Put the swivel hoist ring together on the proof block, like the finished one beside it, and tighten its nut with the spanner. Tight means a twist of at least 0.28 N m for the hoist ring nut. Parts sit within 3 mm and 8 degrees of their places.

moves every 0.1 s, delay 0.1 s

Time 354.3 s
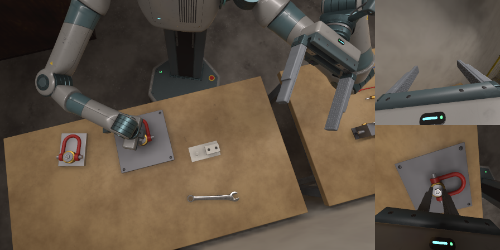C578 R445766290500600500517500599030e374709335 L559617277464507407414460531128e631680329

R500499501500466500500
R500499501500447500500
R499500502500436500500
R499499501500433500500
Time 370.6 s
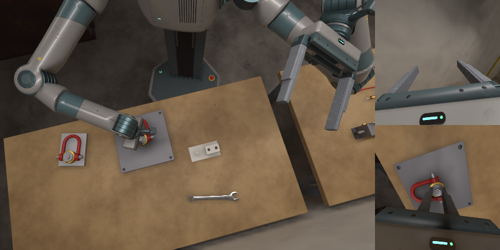C578 R445766290500600500511500401030e370688329 L559617277464507407414460531128e631680329

R499499502500432500500
R500499501501432500500
R499499501501431500500
R499499501500431500500
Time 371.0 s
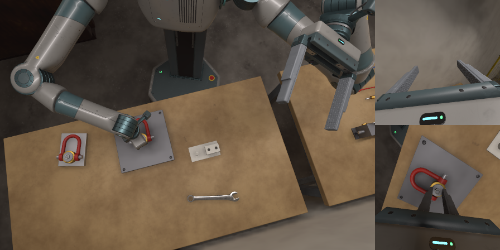C578 R445766290500600500572500431030e370684327 L559617277464507407414460531128e631680329

R499499501500431500500e502488496
R500499502500431500500
R500499502500431500500
R500499501500443500500
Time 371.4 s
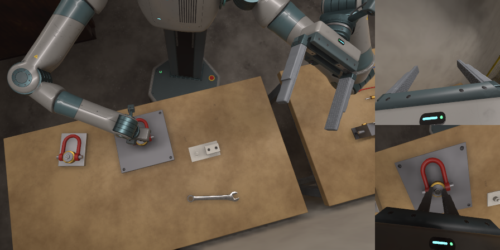C578 R445766290500600500599500514030e371680326 L559617277464507407414460531128e631680329

R499499501500465500500
hold
hold
hold
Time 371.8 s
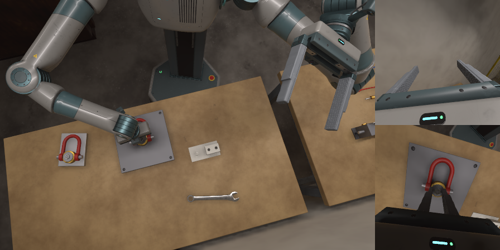C578 R445766290500600500594500535030e371679326 L559617277464507407414460531128e631680329

hold
R499499501500500500470
hold
hold
hold
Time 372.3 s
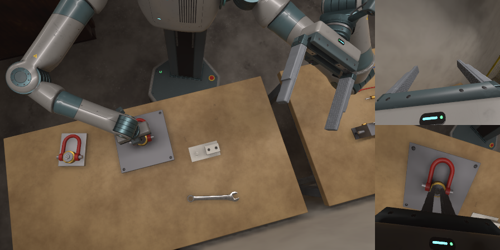C578 R445766290500600500594500535018e371679326 L559617277464507407414460531128e631680329

R499499501500512500500
R499499501500534500500
R499499501500554500500
R499500501500566500500e499507502
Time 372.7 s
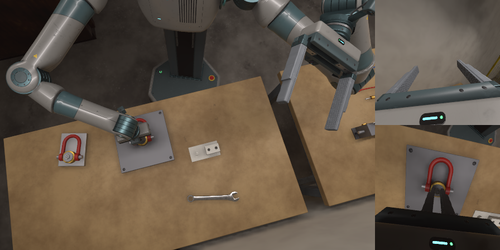C578 R445766290500600500599500514018e371681327 L559617277464507407414460531128e631680329

R499500501500569500500
R499500501500570500500
R499499501500571500500
R499499501500571500500
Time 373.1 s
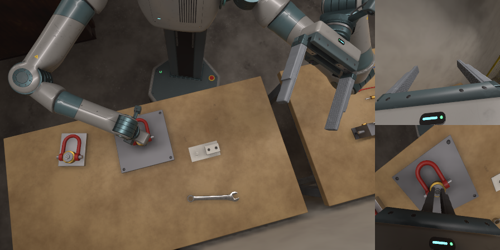C578 R445766290500600500579500438018e370684327 L559617277464507407414460531128e631680329

R499499501500571500500
R499499501499571500500
R499499501500571500500
R499499501500570500500
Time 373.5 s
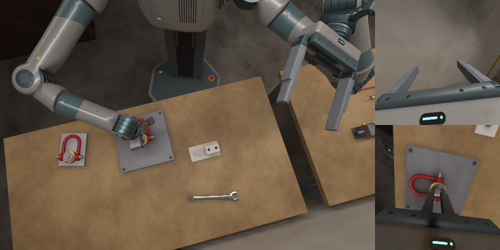C578 R445766290500600500507500400018e370688329 L559617277464507407414460531128e631680329

R499499501500570500500
R499499501500570500500e502511502
R499499501500571500500
R499499501500571501500
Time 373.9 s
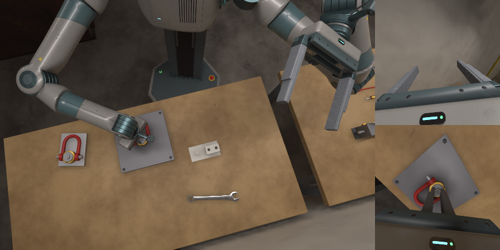C578 R445766290501600500432500427018e370692330 L559617277464507407414460531128e631680329

R499499501500571501500
R499499501500571500500
R499499501500571500500
R499499501500571500500
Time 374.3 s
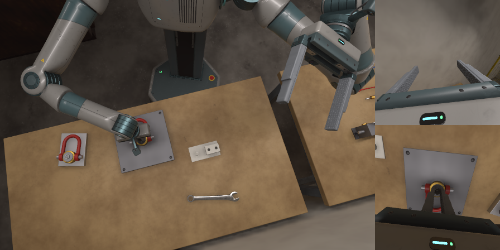C578 R445766290500600500400500501018e371698331 L559617277464507407414460531128e631680329

R499499501500570500500
R499499501500570500500e505514503
R499499501500571500500
R499499501500571500500
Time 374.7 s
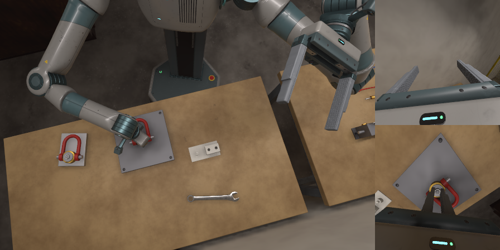C578 R445766290500600500433500574018e372703333 L559617277464507407414460531128e631680329

R499499501500558501500
R499499501500536500500
hold
hold
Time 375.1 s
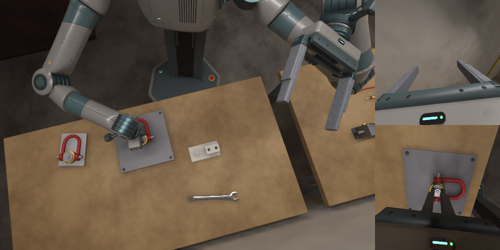C578 R445767290500600500487500599018e373707334 L559617277464507407414460531128e631680329

hold
hold
R499499501500500500514
hold
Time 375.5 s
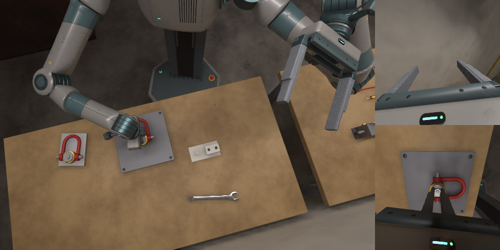C578 R445766290500600500489500599023e373707334 L559617277464507407414460531128e631680329

hold
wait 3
R499490501500499500500
R497480501499497501500
R492472501497492501500
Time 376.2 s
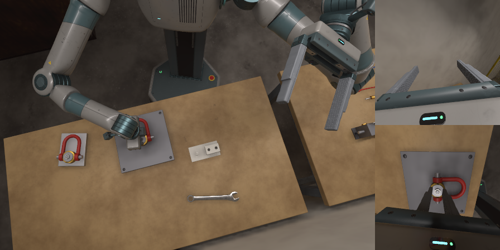C578 R445765290500600500489500599032e373705334 L559617277464507407414460531128e631680329

R486472502495486501528
R482478501493481501500
R480486501492478501500
R479493501491477501500
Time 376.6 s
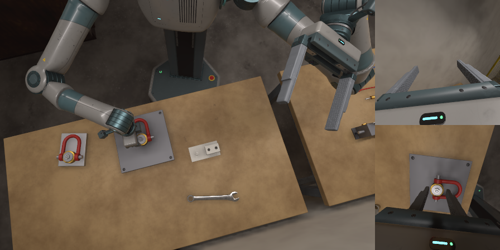C578 R441757290499600494472506596060e367700336 L559617277464507407414460531128e631680329

R479496501491477502500
R479497501491477502500e476489518
R480497501492477502500
R481496501492477501500
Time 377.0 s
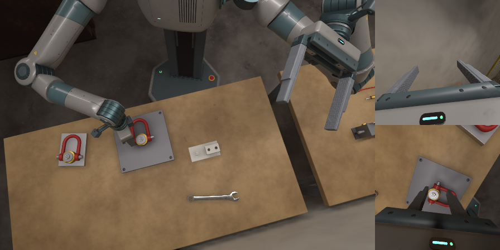C578 R434755290500599483447514584060e358697342 L559617277464507407414460531128e631680329

R481497501492477501500
R480497501492478501500
R480497501491478501500
R480497500491478501500
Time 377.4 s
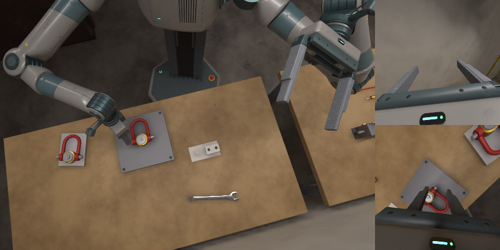C578 R428755290505597475427521565060e350694350 L559617277464507407414460531128e631680329

R481497500491477502500
R481497500491477502500
R481497500491477502500
R481498501492477501500
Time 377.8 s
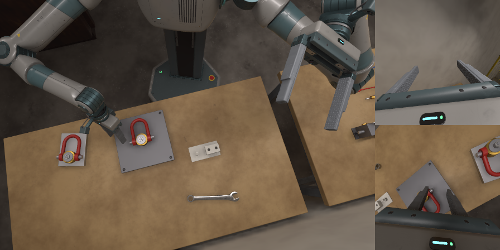C578 R421754289511594467412525541060e342692360 L559617277464507407414460531128e631680329

R481498501492477501500
R481498501492477501500e482488529
R482497500491477501500e484488528
R482497500491478501500e485489528
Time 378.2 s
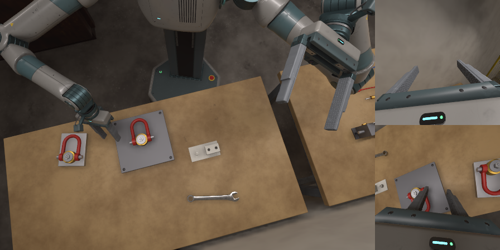C578 R415753289519591462404526513060e336688370 L558617277464507407414460531128e631680329

R482498501491478501500e487488526
R481498501491477501500e488489526
R481497501491477502500
R481498501491477502500
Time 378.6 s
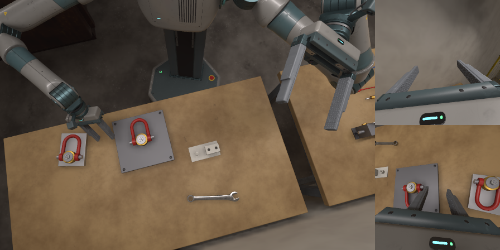C578 R409753289528587459404524485060e332684379 L558617277464507407414460531128e631680329

R481498501491477502500
R481498501491477501500
R481498501491477501500
R482498501491477501500
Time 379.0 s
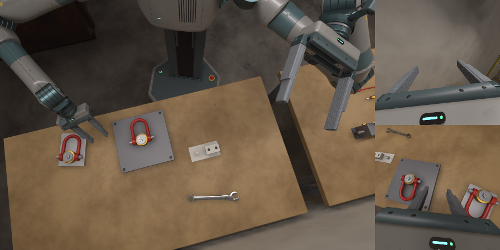C578 R402753289539583460413519454060e329682386 L558617277464507407414460531128e631680329

R482498501491477502500
R482498502491477502500
R481498502491477502500
R481498502492477501500
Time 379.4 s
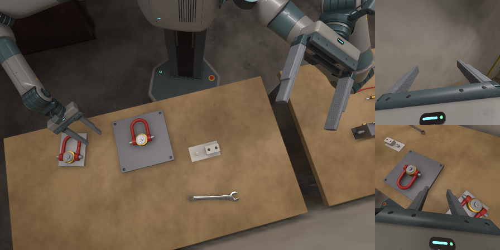C578 R396752289547580463426513434060e328681390 L558617277464507407414460531128e631680329

R482498502492477501500
R483498502492479501500
R485499502492481501500
R488499502494485501500
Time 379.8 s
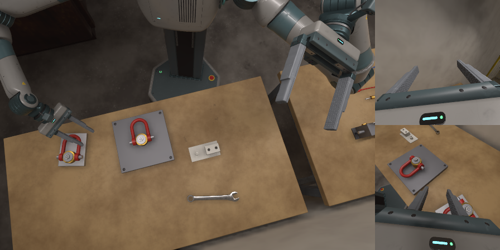C578 R390752289555577469445505416060e328682390 L558617277464507407414460531128e631680329

R491499501495489501500
R495499501497493501500
hold
hold
